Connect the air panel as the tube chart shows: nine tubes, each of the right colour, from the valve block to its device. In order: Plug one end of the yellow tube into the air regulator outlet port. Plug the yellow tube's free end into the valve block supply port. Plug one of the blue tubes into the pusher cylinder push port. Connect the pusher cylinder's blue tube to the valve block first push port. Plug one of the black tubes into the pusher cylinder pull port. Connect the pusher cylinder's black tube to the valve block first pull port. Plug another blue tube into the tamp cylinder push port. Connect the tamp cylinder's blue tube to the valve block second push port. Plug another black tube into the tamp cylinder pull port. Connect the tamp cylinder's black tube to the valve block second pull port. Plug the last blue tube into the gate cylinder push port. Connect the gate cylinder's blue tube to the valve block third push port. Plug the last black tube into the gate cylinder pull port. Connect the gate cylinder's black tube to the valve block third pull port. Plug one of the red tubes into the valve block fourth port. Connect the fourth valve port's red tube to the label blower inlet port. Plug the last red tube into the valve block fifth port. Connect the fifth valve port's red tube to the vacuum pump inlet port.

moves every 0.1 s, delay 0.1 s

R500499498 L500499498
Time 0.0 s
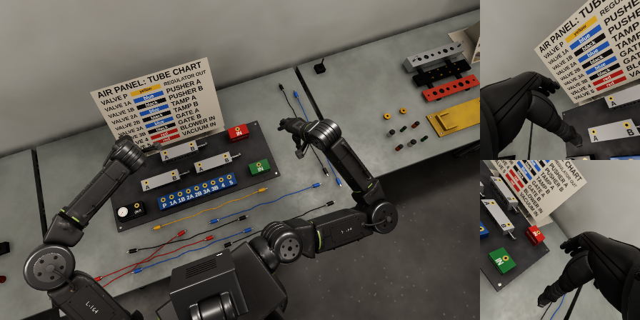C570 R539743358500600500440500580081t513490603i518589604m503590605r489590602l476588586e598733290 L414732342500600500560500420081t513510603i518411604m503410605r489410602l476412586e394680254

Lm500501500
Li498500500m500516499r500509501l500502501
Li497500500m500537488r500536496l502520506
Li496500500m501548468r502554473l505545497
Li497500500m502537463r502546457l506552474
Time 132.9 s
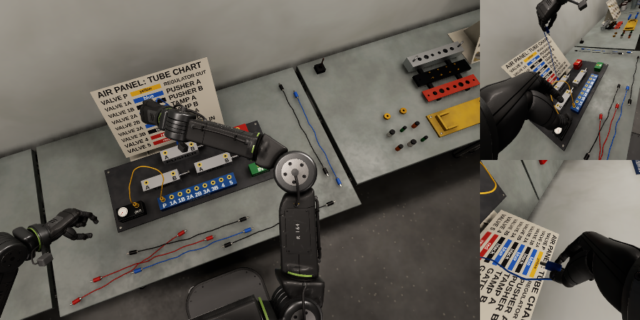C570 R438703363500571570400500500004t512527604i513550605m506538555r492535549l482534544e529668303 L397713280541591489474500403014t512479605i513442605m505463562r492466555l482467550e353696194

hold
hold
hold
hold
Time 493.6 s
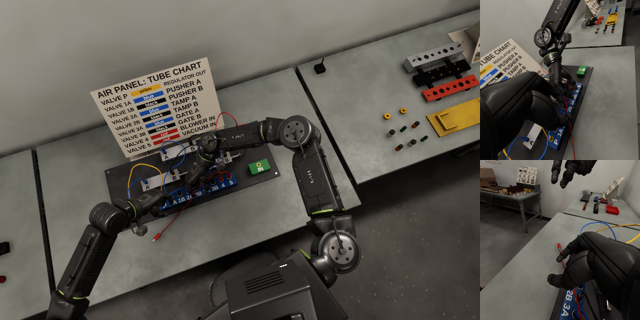C570 R459766314515579440404498474015t512520604i513559606m505537562r492534555l482533550e538697337 L438733295537592487466500406013t513479604i513442605m505464563r492466555l482467551e391707206

R467514472489532500500 L454459462499479498500
R466514470493533501500 L456460463500481500500
R464514469497534501500 L459462466500484500500
R462515469500535501500 L464468470499487500500
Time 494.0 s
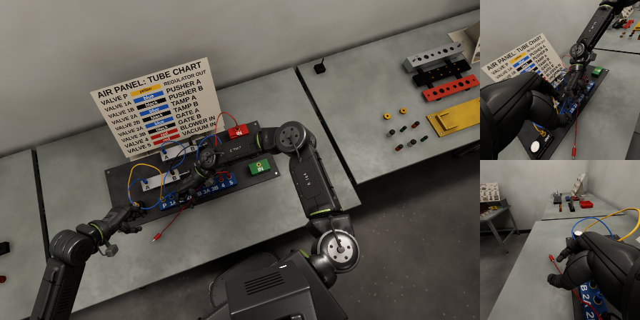C570 R448770305495571430400498505015t512520604i513559606m505537562r492534555l482533550e537702336 L425722284542591495486501401013t513479604i513442605m505464563r492466555l482467551e391701192

R461519469501535501500 L476478480499491500500
R462524472501535501500 L488488489
R470534481501534501500e481548481 L497496497500499500500
R479543491501531500500
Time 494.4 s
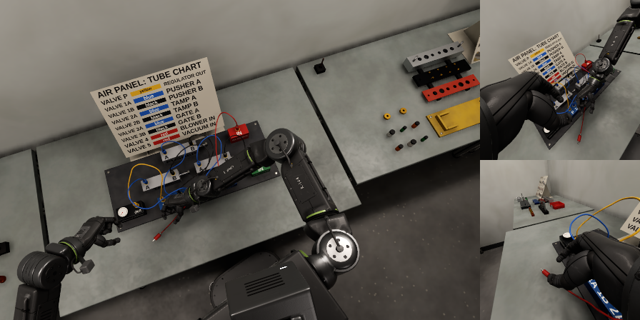C570 R434776295468571437409497542015t512520604i513559606m505537562r492534555l482533550e529708333 L415714276542591499498500400013t513479604i513442605m505464563r492466555l482467551e392697182

R488546498501525500500
R492542501501518500500
R496528501
R499514501501505501500
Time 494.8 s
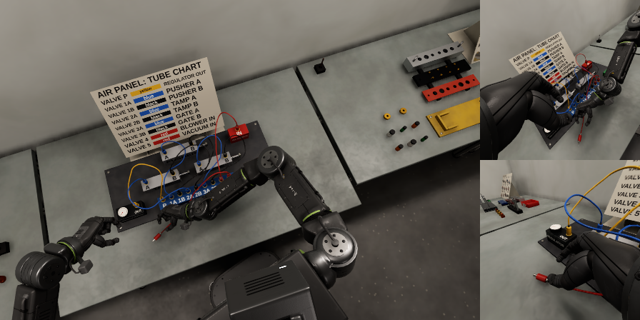C570 R426792293450571449427498568015t512520604i513559606m505537562r492534555l482533550e526728325 L415713276542591499498500400013t513479604i513442605m505464563r492466555l482467551e393696182

hold
hold
hold
hold
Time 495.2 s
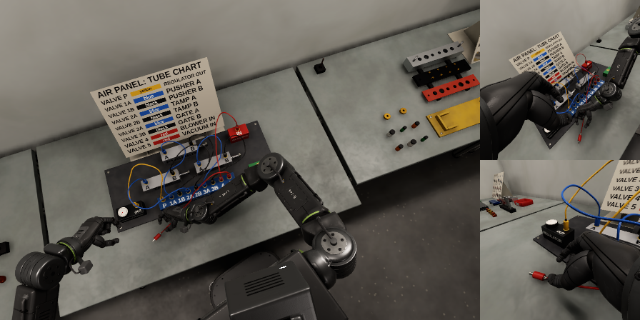C570 R426794293449571451429497570015t512520604i513559606m505537562r492534555l482533550e526729324 L414713276542591499498500400013t513479604i513442605m505464563r492466555l482467551e393696182

hold
L502499499
R502500501 L503499500
hold
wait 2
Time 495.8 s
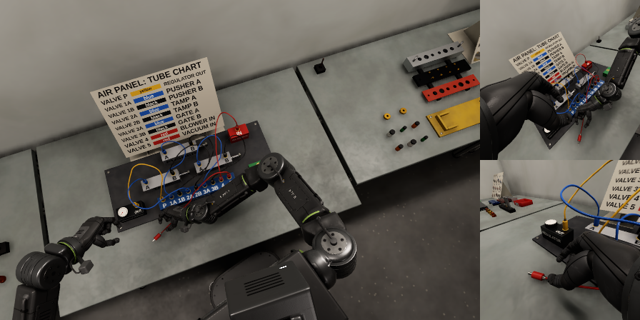C570 R426794293449571451429496570015t512520604i513559606m505537562r492534555l482533550e526730324 L415713276542591499498500400013t513479604i513442605m505464563r492466555l482467551e392696182

R501499500
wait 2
R493504492
R485509484e486514485
R480515478e480519478
R480518478e480520475 L501499499
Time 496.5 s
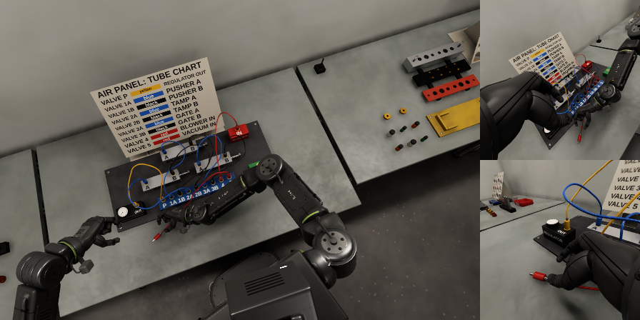C570 R424795292449571451429496570015t512520604i513559606m505537562r492534555l482533550e524731322 L415713277542591499498500400013t513479604i513442605m505464563r492466555l482467551e392697182

R486520483e484518477
R492521489e490517480
R497519495e495515484
R500515498e498512488
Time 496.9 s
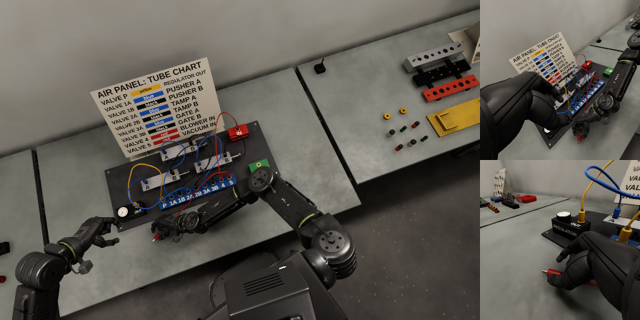C570 R418803285449571451429497570015t512520604i513559606m505537562r492534555l482533550e519739313 L415713276542591499498500400013t513479604i513442605m505464563r492466555l482467551e392697182

R501509499e499507493
R502504500501500499500e499503497
Re499502498
R501502499t498501500i500496500
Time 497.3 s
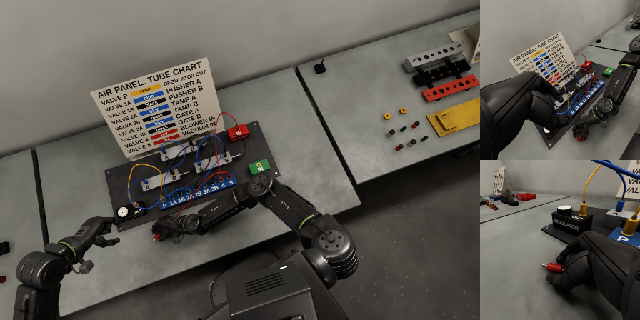C570 R418806285449571451429497570014t515521604i513559606m505537562r492534555l482533550e519740312 L415713276542591499498500400013t513479604i513442605m505464563r492466555l482467551e392697182

Rt498504500i500494500
hold
Ri500493499
Rt498504500i500492499
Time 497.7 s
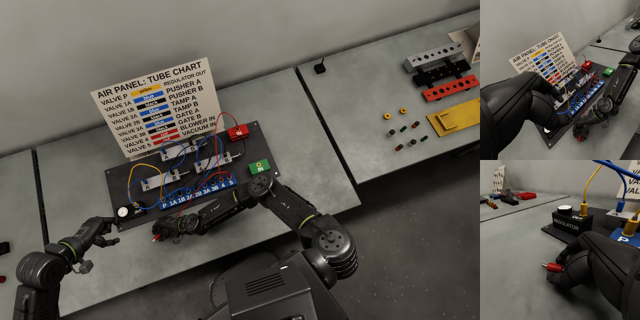C570 R418806285449571452429496570010t515524604i513556606m505537562r492534555l482533550e519740312 L415713276542591499498500400013t513479604i513442605m505464563r492466555l482467551e392697182

Rt498504500
Ri500494500
Rt497505500
Rt498505498i501494498
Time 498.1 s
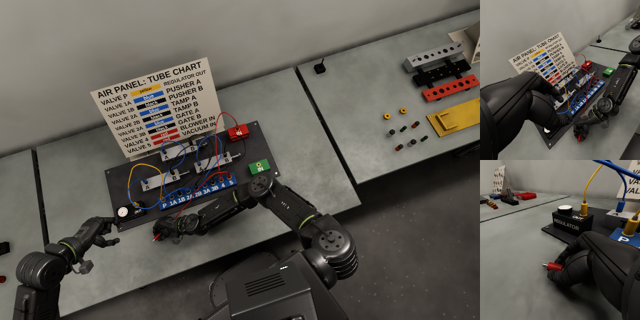C570 R418806285449571452429496570006t515526605i513551606m505537562r492534555l482533550e519740312 L415713276542591499498500400013t513479604i513442605m505464563r492466555l482467551e392697182

Rt499510497i502489496m500500498r500500498l500500498
Rt499515494i502485493m500500497l501500498
R501502500i502486494r500500497
Rt499516495i502485495m500500497l501501498
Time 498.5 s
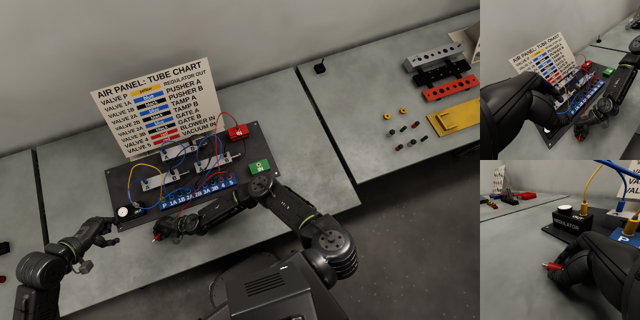C570 R418806285449571452428497570004t515527604i513549605m505537560r492534554l482533548e519740312 L415713276542591499498500400013t513479604i513442605m505464563r492466555l482467551e392697182

Rt499515495i502486495r500500498
hold
R502503500m500500497r500500498l500500498
hold
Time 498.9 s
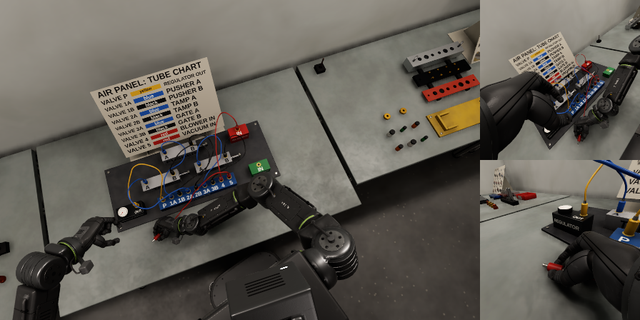C570 R417806285449571452428496570004t515527604i513548605m505537558r492534552l483534547e519740312 L415713276542591499498500400013t513479604i513442605m505464563r492466555l482467551e392697182

hold
R507488498500499500500m500500498r500500498l500500498
R512472496500497500500e505478521
R518452494500492500500e507461534
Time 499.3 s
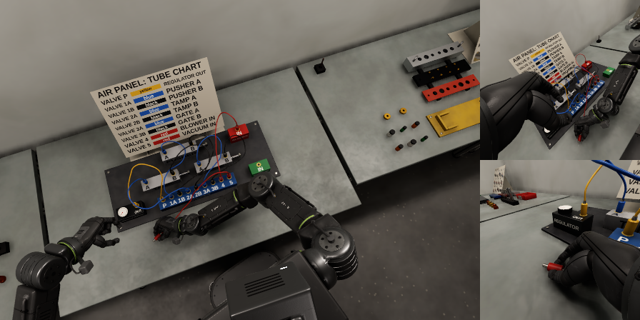C570 R418804285449571451428496570004t514527604i513549605m506537555r492534550l482534544e519740312 L415713276542591499498500400013t513479604i513442605m505464563r492466555l482467551e392697183

R523441493500486500500m500501498r500501499l500501499e507448539
R529436495500482500500e511439540
R535436500499479500500e516434538
R541441508499477500500e524431535
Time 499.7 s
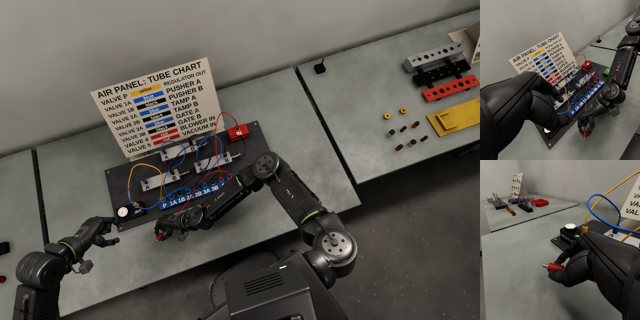C570 R427783283458572444417496556004t514527604i513549605m506538553r492534548l482534543e524721327 L415713276542591499498500400013t513479604i513442605m505464563r492466555l482467551e392696182

R547447515499475500500t501516495r500501499
R552453521500474499500
R555456524499474499500
R556458526499473499500
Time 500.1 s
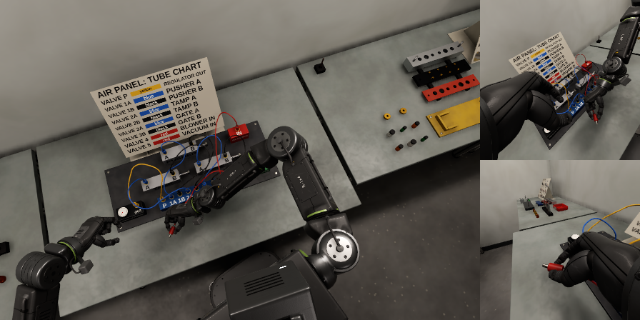C570 R443767288475572435405496531004t514527604i513549605m506538553r492535548l482535543e535699336 L415713276542591499498500400013t513479604i513442605m505464563r492466555l482467551e392697182

R556460528499473500500
R556463531500472500500
R555467534500472500500e532464500
R554472539500471499500e530480500
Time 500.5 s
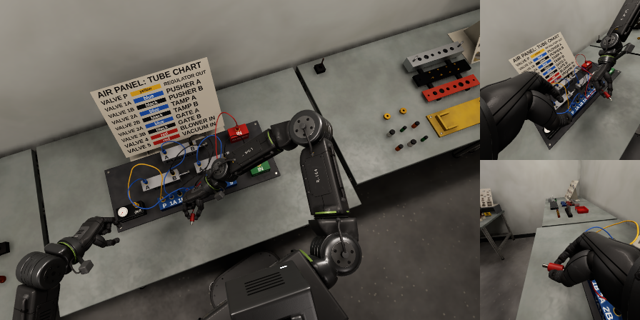C570 R462755298495572430400495502004t514527604i513549605m506538553r492535547l482535543e547683338 L415713276542591499498500400013t513479604i513442605m505464563r492466555l482467551e393697182

R553477544500471499500e529497501
R553482548501471499500t502515495r499501499l500501500e527511502
R552487550503473500500e523512501
R548489547510475502500e519505500
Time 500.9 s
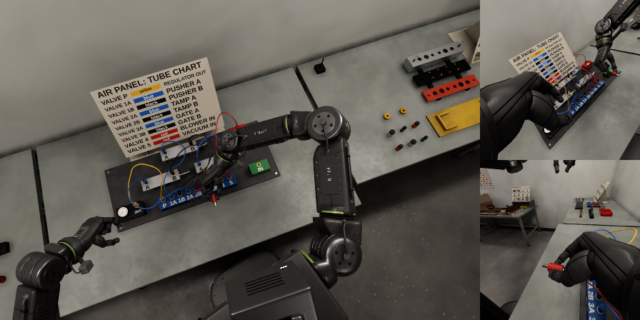C570 R480748313517572433405495470004t514527604i513549605m506538553r491536547l482535543e558684338 L415713276542591499498500400013t513479604i513442605m505464563r492466555l482467551e393697182

R544489542518478506500e522491497
R540488536524480510500
R539489533526482513500
R538492531526483515500
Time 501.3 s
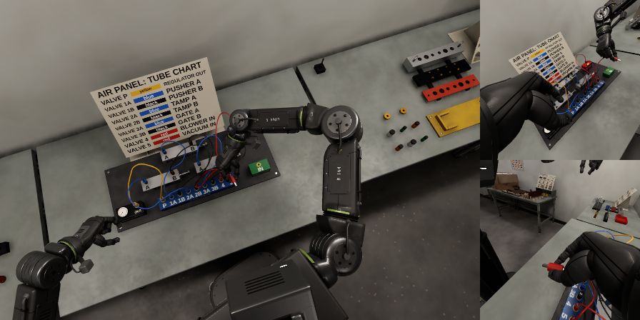C570 R492746325523585453413496451004t514527604i513549605m506538553r491536547l482536543e564682337 L415713277542591499498500400013t513479604i513442605m505464563r492466555l482467551e393696182

R537495531526484517500
R535501531525485519500e543507489
R533507530525486520500e545514487
R531515528524487521500e543520486
